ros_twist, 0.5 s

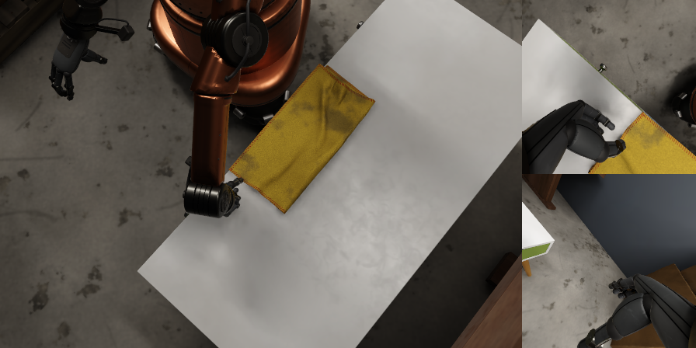R 488 82 714, 0 0 -100, 100 0 0, 81, tips 13 -10 103, 18 89 104, 3 90 105, -11 90 102. L 428 412 497, -79 -4 -61, -61 -4 79, 11, tips 13 -23 104, 12 -56 105, 6 -36 62, -8 -34 56. Camera 595 685 1678, -18 -20 -96, -66 75 -3

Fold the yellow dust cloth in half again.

right_twist: {linear: {x: 0.000, y: 0.000, z: 0.000}, angular: {x: 0.00, y: 0.00, z: 0.00}}
right_gripper: {position: 0.081}
right_thumb: {thumb_x: 0.000, thumb_y: 0.000, thumb_z: 0.000}
right_index: {index_x: 0.000, index_y: 0.000, index_z: 0.000}
right_middle: {middle_x: 0.000, middle_y: 0.000, middle_z: 0.000}
right_ring: {ring_x: 0.000, ring_y: 0.000, ring_z: 0.000}
left_twist: {linear: {x: -0.010, y: 0.000, z: 0.000}, angular: {x: -0.05, y: -0.12, z: -0.17}}
left_gripper: {position: 0.020}
left_thumb: {thumb_x: -0.001, thumb_y: 0.012, thumb_z: 0.000}
left_index: {index_x: 0.000, index_y: -0.013, index_z: 0.000}
left_middle: {middle_x: 0.000, middle_y: 0.000, middle_z: 0.000}
left_ring: {ring_x: 0.000, ring_y: 0.000, ring_z: 0.000}
